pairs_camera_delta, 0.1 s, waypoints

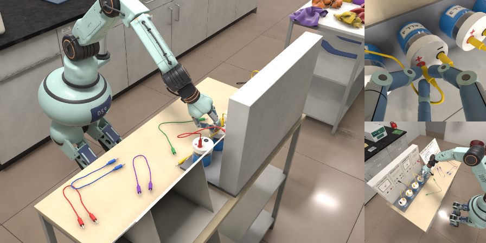R 120 12 1387, 54 62 57, 82 -52 -22, 12, tips 0 -13 145, 13 6 145, -13 5 145. Base. Camera 984, 2 -79 -61

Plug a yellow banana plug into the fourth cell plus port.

position x=+2 y=-1 z=-2 rotation rx=-0.5 ry=-5.8 rz=+2.6 grip=+13 thumb thumb_x=+0 thumb_y=-6 thumb_z=+1 index index_x=+5 index_y=+6 index_z=+1 middle middle_x=-4 middle_y=+5 middle_z=+1 | base forward=+0 left=+0 turn_left=+0.0
